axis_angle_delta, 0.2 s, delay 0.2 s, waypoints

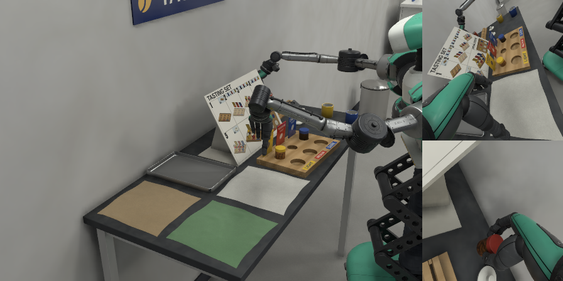R 696 -433 915, 1 -1 -100, 97 24 1, 32, tips 15 22 124, 24 67 125, 6 71 125, -10 41 57, -21 41 52. L 595 307 1021, 0 0 -100, 0 100 0, 96, tips 15 12 123, 21 -106 124, 4 -106 125, -13 -107 122, -28 -104 102. Base. Camera 523 1688 1676, 16 -89 -42, -99 -17 -3

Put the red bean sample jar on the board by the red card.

right position: -8.1 0.1 0.4; rotation: 0.03 0.03 1.00 9.7; gripper: 1.8; thumb: 0.1 1.6 -0.4; index: -0.1 -0.8 -0.2; middle: 0.0 -0.9 -0.3; ring: 0.0 0.1 -0.1; little: 0.0 0.1 -0.1
left position: 0.0 -0.1 0.1; rotation: 0.02 -0.06 1.00 0.6
base: 0.0 0.0 0.0
